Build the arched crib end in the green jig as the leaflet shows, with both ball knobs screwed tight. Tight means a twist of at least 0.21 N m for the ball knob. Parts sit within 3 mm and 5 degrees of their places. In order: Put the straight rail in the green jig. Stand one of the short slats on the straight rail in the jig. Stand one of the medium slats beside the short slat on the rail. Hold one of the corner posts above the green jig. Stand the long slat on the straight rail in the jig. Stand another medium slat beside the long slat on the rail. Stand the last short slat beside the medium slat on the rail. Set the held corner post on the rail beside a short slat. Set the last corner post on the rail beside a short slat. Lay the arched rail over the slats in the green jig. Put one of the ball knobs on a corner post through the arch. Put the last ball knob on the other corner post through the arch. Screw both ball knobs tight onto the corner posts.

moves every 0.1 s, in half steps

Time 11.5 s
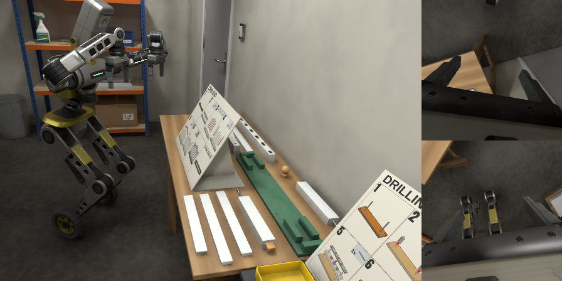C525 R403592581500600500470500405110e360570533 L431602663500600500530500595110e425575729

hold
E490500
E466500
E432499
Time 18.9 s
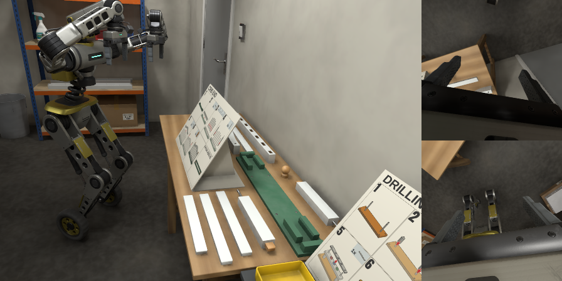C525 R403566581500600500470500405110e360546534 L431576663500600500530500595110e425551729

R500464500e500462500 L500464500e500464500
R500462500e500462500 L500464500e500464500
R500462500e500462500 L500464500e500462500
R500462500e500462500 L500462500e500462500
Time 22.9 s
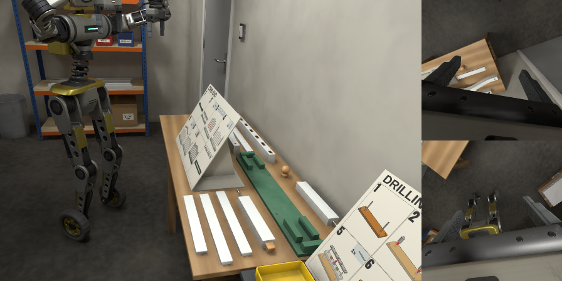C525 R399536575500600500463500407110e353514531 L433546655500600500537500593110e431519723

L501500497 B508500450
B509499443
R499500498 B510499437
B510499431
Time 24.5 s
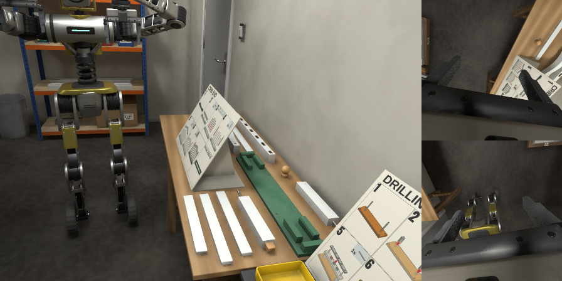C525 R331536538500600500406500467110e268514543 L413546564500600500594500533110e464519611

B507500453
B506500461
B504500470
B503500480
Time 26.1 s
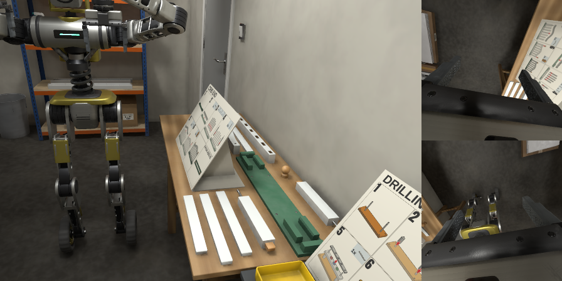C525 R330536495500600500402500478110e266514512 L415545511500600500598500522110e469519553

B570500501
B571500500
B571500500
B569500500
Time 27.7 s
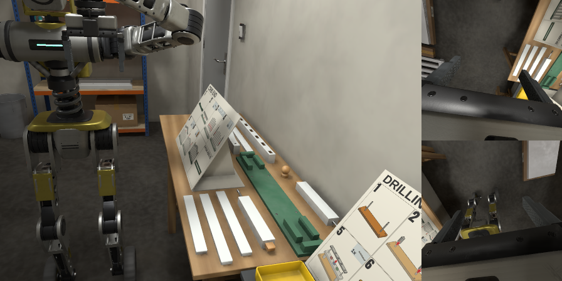C525 R347536422500600500403500477110e284514435 L432545439500600500597500523110e486519477

B505500518
B508500525
B510500532
B512500538
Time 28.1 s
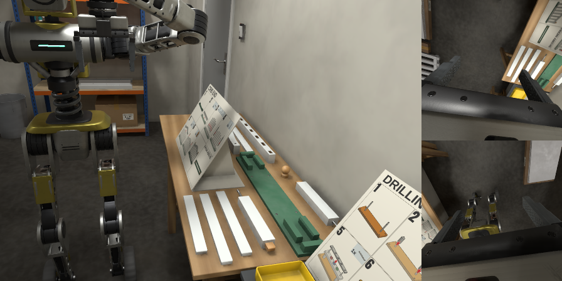C525 R356536417500600500405500469110e291514426 L439545441500600500595500531110e489519483

B513501544
R502500498 L502500500 B515501550
B516501556
B517501561
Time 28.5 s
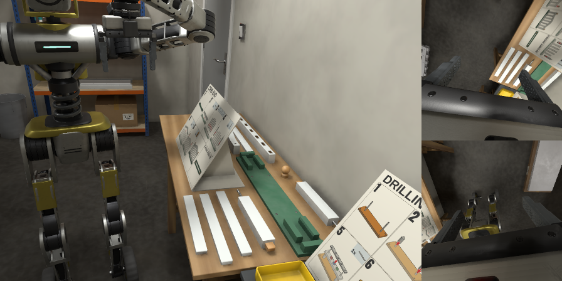C525 R374536409500600500411500455110e307514409 L453545446500600500589500545110e495519495

B519501566
B520501570
B521501574
B522502577
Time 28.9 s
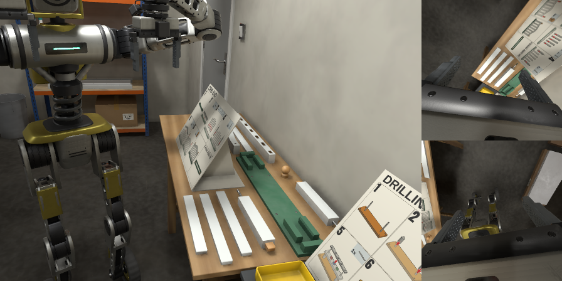C525 R400536404500600500422500437110e334514390 L469545457500600500578500563110e500519513

B523502580
R502500501 B524502583
B524502585
B524502585
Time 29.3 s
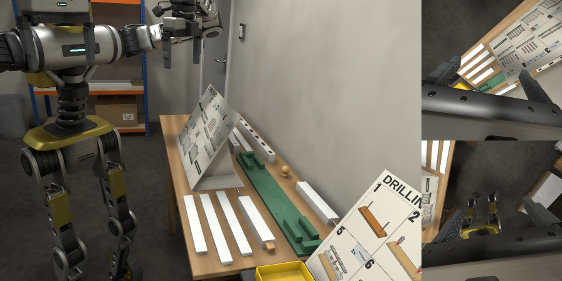C525 R432536405500600500440500420110e370513376 L485545474500600500560500580110e502519535

L500500503 B524502585
B525502586
B525502585
B524502584
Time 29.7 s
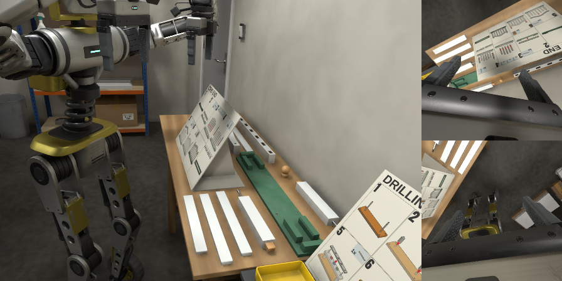C525 R462536415500600500462500407110e410513370 L497546494500600500538500593110e497519558

B523501582
B522501580
B522502577
B521502573
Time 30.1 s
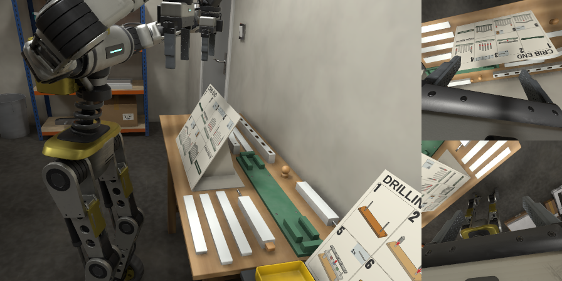C525 R487536430500600500485500401110e448513375 L502545515500600500515500599110e487519578

B520501569
B519501565
L500500498 B517501561
B516501555
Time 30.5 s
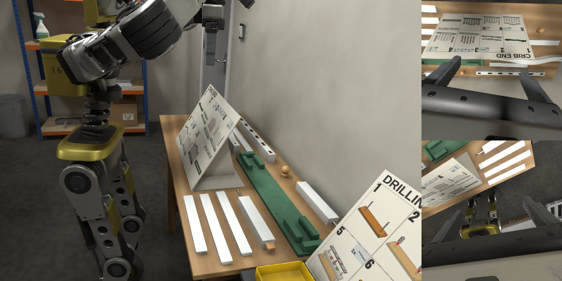C525 R505536446500600500504500400110e477513385 L503546533500600500496500600110e476519592

B514500549
B512500543
B510500538
R498500498 B509501531
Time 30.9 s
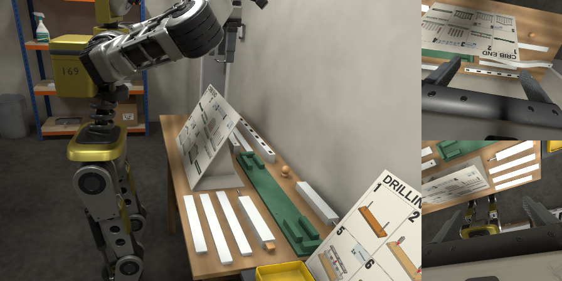C525 R513536457500600500515500401110e496513395 L502546543500600500485500599110e467519600

L500500498 B507500524
R500500498 B505500517
B503500510
hold
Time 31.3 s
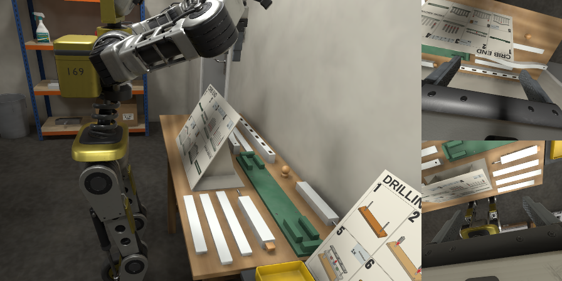C525 R517536463500600500521500402110e503514400 L501546548500600500479500598110e464519603

hold
hold
hold
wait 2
E505512
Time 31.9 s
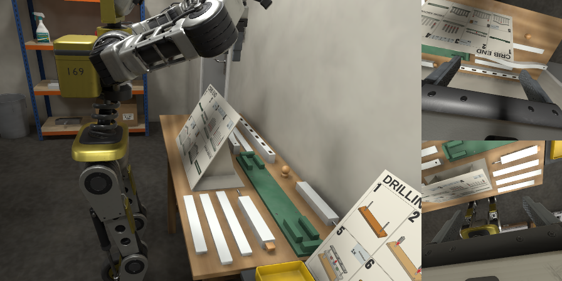C525 R517536462500600500521500402110e503514400 L501546548500600500479500598110e464519603

E514535
E524559
E527568
E522554
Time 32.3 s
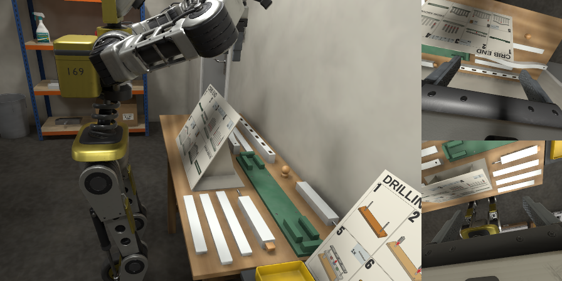C525 R517536462500600500521500402110e503514400 L501546548500600500479500598110e464519603

hold
hold
hold
hold
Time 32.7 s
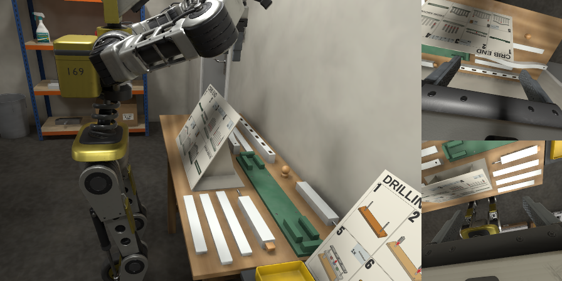C525 R517536462500600500521500402110e503514400 L501546548500600500479500598110e464519603

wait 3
E500512
E500535
E500559
E500568
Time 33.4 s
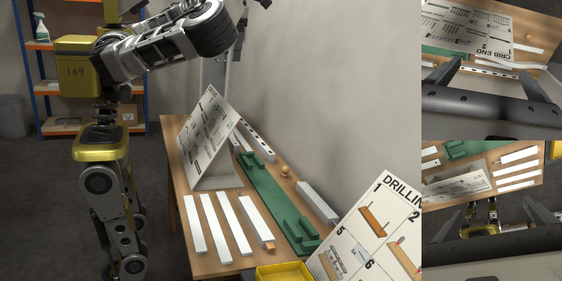C525 R517536462500600500521500402110e503514400 L501546548500600500479500598110e464519603

E500554
hold
hold
hold
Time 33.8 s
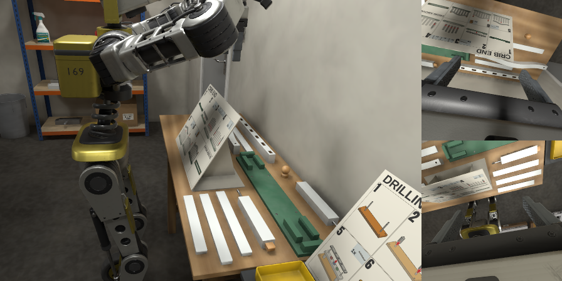C525 R517536462500600500521500402110e503514400 L501546548500600500479500598110e464519603

hold
hold
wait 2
B506500501
B520500502
